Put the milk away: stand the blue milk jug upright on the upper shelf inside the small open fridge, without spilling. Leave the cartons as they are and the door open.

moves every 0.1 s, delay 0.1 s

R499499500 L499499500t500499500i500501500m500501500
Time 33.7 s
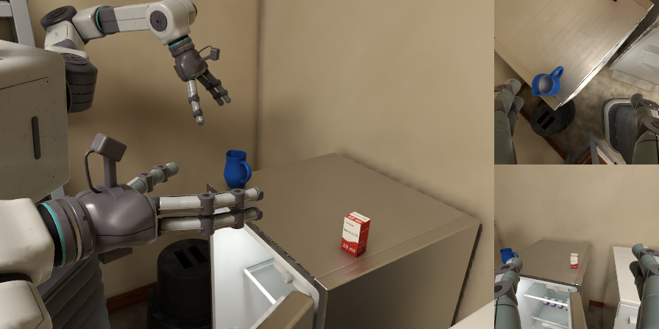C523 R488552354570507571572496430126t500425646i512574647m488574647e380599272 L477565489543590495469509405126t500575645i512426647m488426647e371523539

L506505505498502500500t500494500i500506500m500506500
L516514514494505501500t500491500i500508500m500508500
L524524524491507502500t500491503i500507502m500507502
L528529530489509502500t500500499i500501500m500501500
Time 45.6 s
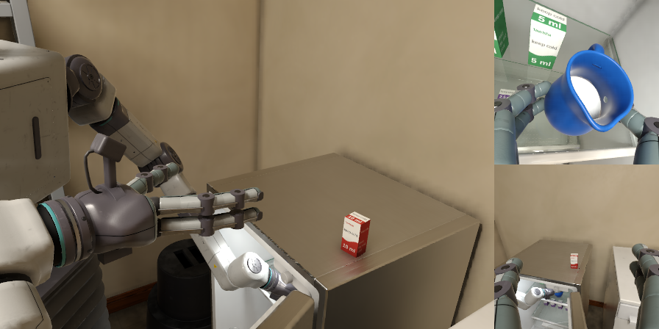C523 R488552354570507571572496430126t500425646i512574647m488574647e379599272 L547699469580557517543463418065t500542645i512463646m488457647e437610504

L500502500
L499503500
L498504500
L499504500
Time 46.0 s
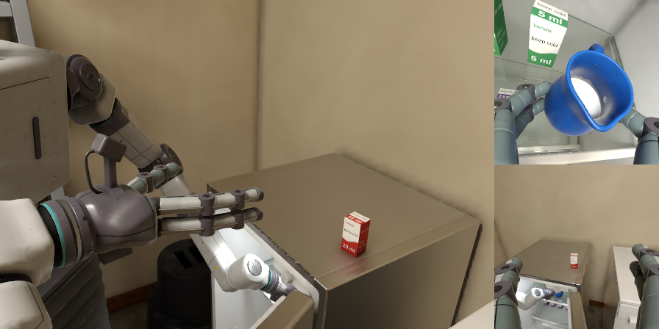C523 R488552354570507571572496430126t500425646i512574647m488574647e379599272 L547701469580557516543463418065t500542645i512463646m488457647e438611502

L499497500
hold
hold
hold
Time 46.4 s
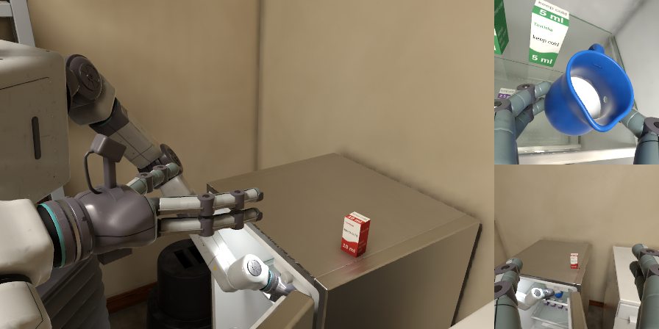C523 R488552354570507571572496430126t500425646i512574647m488574647e379599272 L547701470580557517543463418065t500542645i512463646m488457647e438611502

hold
hold
L499498500t500469492i500525494m500526495
Lt500485498i500512498m500512499
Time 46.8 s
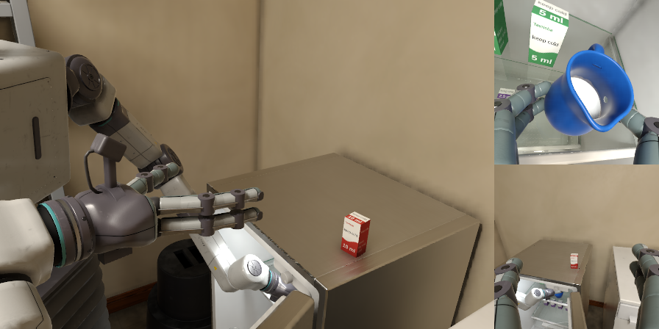C523 R488552354570507571572496430126t500425646i512574647m488574647e379599272 L547701470580557517543463418065t500542645i512463646m488457647e438611502

Lt500501500i500500501m500500501
Li500499500m500499500
Lt500501500i500499500m500499500
Lt500501500i500499500m500499500
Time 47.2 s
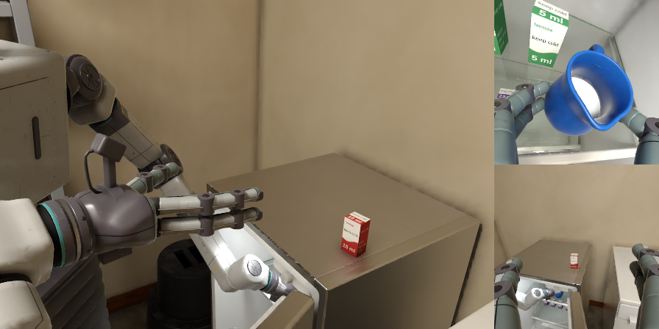C523 R488552354570507571572496430126t500425646i512574647m488574647e379599272 L547701470580557517543463418070t500544645i512461647m488455647e438611502

Lt500503500i500497500m500497500
L499499500t500506500i500490500m500494500
Li500492500m500495500
Lt500502500m500499499
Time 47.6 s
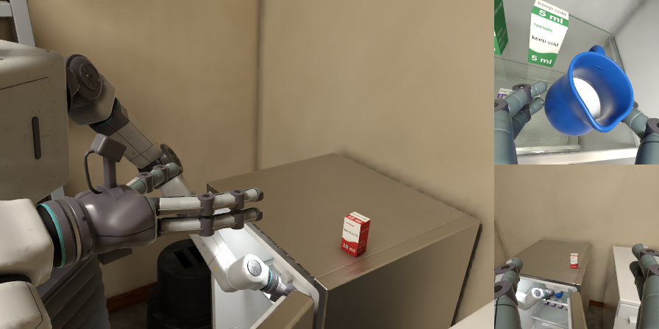C523 R488552353570507571572496430126t500425646i512574647m488574647e379599272 L547701470580557517543463418076t500548645i512457647m488452647e438611502

hold
L490496498t500505500i500493500m500495500
L477492495t500511500i500488499m500489500
L462489493t500511500i500489499m500489500
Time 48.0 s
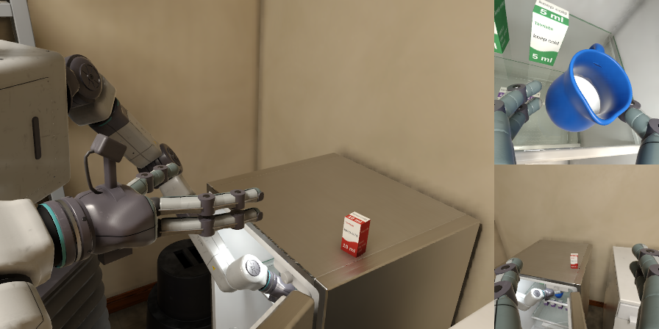C523 R488552353570507571572496430126t500425646i512574647m488574647e379599272 L545701469580557516543463418087t500553645i512449647m488448647e437611503

L455487491500499499500i500493500
L450489490
L449491489
L453496490
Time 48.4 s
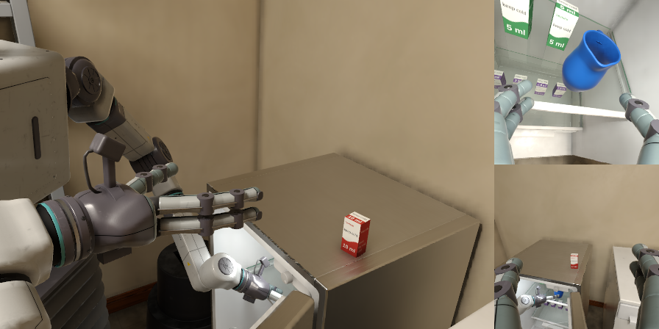C523 R488552354570507571572496430126t500425646i512574647m488574647e379599272 L527697465581557517544462418105t500561645i512439647m488439646e429609511

L458501491
L471503494
L487502498
hold
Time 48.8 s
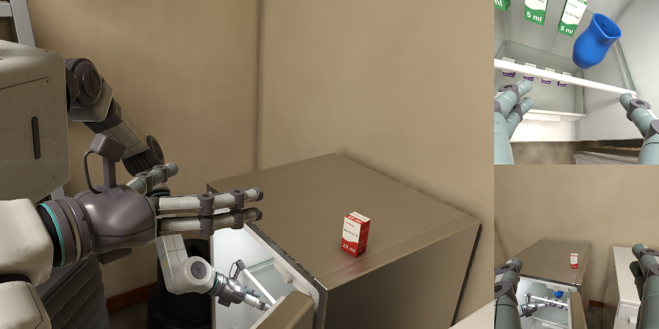C523 R488552353570507571572496430126t500425646i512574647m488574647e379599272 L512697462581557517544462418105t500562645i512439647m488439646e423608515

hold
hold
L499498500
hold
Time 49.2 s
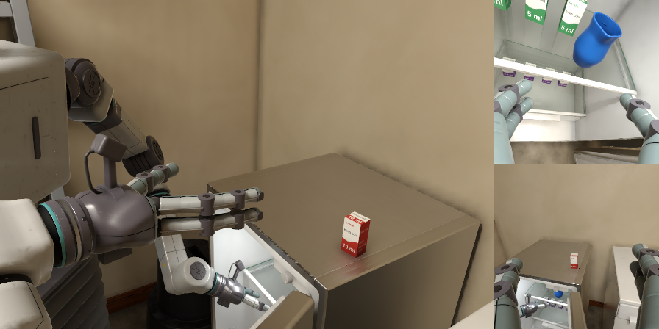C523 R488552354570507571572496430126t500425646i512574647m488574647e379599272 L512697462581557517544463418105t500562645i512439647m488439646e422608515

hold
hold
hold
hold
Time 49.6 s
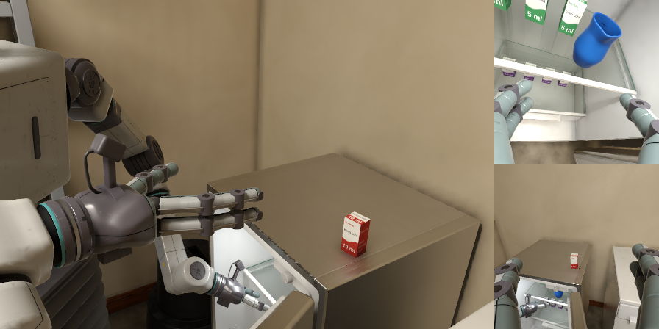C523 R488552354570507571572496430126t500425646i512574647m488574647e379599272 L512697462581557517544463418105t500562645i512439647m488439646e422608515

hold
hold
hold
hold
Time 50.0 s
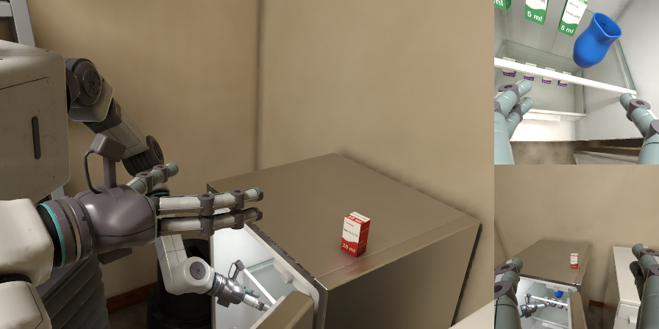C523 R488552353570507571572496430126t500425646i512574647m488574647e379599272 L512697462581557517544463418105t500562645i512439647m488439646e422608515

hold
hold
hold
hold
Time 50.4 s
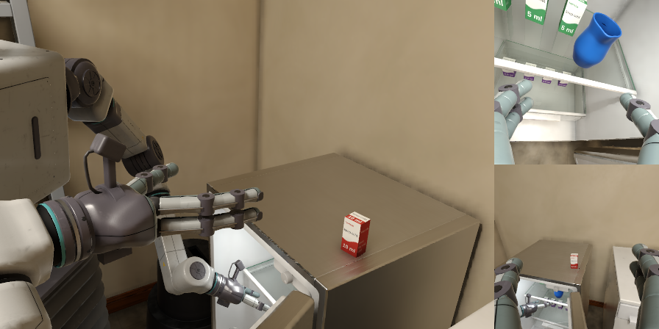C523 R488552353570507571572496430126t500425646i512574647m488574647e379599272 L512697462581557517544463418105t500562645i512439647m488439646e422608515

done
